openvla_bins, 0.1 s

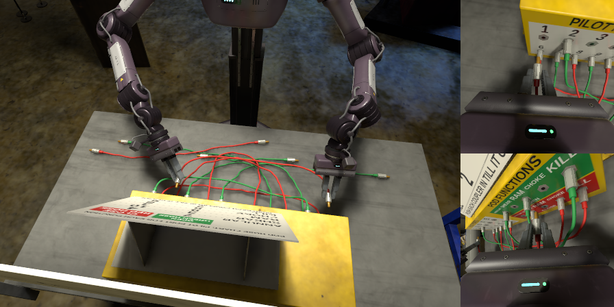R -169 74 915, 42 90 15, -75 24 62, 16. L 301 124 873, -4 92 39, -99 -8 7, 16. Base. Camera 956, -1 -54 -84

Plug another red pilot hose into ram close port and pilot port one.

129 136 131 128 128 128 0 126 133 126 128 128 128 1 128 128 128
